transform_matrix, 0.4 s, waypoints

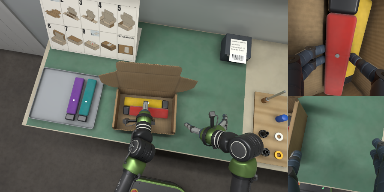R 557 -97 897, 50 1 -87, 31 -94 17, 126, tips 0 -75 145, 12 74 146, -12 74 147. L 570 150 790, 46 5 -89, 88 9 46, 41, tips 0 32 144, 12 -26 147, -12 -26 147. Base. Camera 391 128 1760, 25 4 -97, 19 -98 1
right matrix: 0.809 0.311 0.498 0.557 0.354 -0.935 0.010 -0.097 0.469 0.168 -0.867 0.897; gripper: 0.126; thumb: 0.000 -0.075 0.145; index: 0.012 0.074 0.146; middle: -0.012 0.074 0.147
left matrix: -0.099 0.883 0.460 0.570 0.995 0.086 0.048 0.150 0.003 0.462 -0.887 0.790; gripper: 0.041; thumb: 0.000 0.032 0.144; index: 0.012 -0.026 0.147; middle: -0.012 -0.026 0.147
base: 0.000 0.000 0.000

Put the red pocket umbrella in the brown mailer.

right matrix: 0.810 0.311 0.498 0.557 0.354 -0.935 0.009 -0.096 0.468 0.168 -0.867 0.897
left matrix: -0.100 0.887 0.450 0.570 0.995 0.087 0.050 0.152 0.005 0.453 -0.892 0.806; gripper: 0.046; thumb: 0.000 0.033 0.144; index: 0.012 -0.029 0.147; middle: -0.012 -0.029 0.147
